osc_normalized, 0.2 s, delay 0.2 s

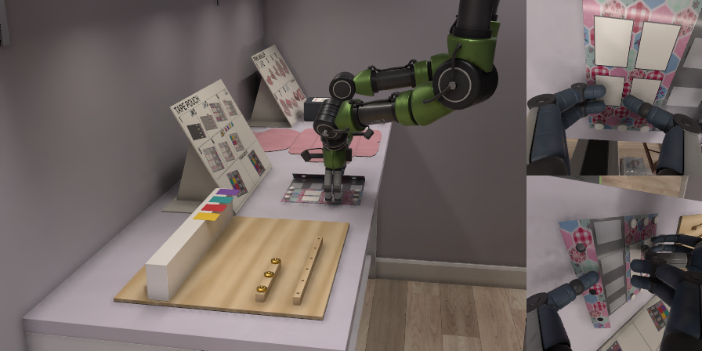R 444 -69 37, -13 60 -79, -17 77 62, 38, tips 0 -28 129, 12 28 130, -12 28 131. L 418 52 4, 0 -1 -100, 21 -98 1, 21, tips 0 20 130, 12 -19 130, -12 -18 130. Base. Camera -81 1583 562, 40 -87 -29, -91 -41 -3

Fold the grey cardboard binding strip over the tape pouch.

[-0.001, -0.001, -0.035, 0.004, -0.001, 0.000, 0.35, 0.000, 0.000, 0.000, 0.000, 0.000, 0.000, 0.000, 0.000, 0.000, 0.000, 0.000, 0.000, 0.000, 0.000, 0.000, 0.50, 0.000, 0.000, 0.000, 0.000, 0.000, 0.000, 0.000, 0.000, 0.000, 0.000, 0.000, 0.000]
